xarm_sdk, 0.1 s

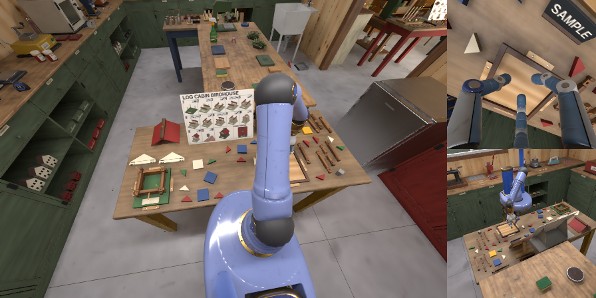R 431 -234 90, 0 1 -100, 1 -100 -1, 40, tips 0 -29 146, 24 14 146, -24 14 146. Base. Head -8 55. Camera 12 141 768, 57 -8 -82, -14 -99 0
arm.set_servo_cartesian([430.8, -234.2, 89.8, -179.2, 0.2, 0.7])
arm.set_gripper_position(240)
arm.move_thumb(0.0, -28.8, 146.1)
arm.move_index(24.1, 13.8, 146.2)
arm.move_middle(-23.9, 13.7, 146.3)
base.move(0.0, 0.0, 0.0)
head.move(-8.0, 55.0)

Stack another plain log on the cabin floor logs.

arm.set_servo_cartesian([435.2, -297.6, 83.5, -179.7, -0.2, 0.7])
arm.set_gripper_position(241)
arm.move_thumb(0.0, -29.0, 146.1)
arm.move_index(24.4, 13.9, 146.3)
arm.move_middle(-24.2, 13.8, 146.4)
base.move(0.0, 0.1, 0.0)
head.move(-8.1, 55.0)
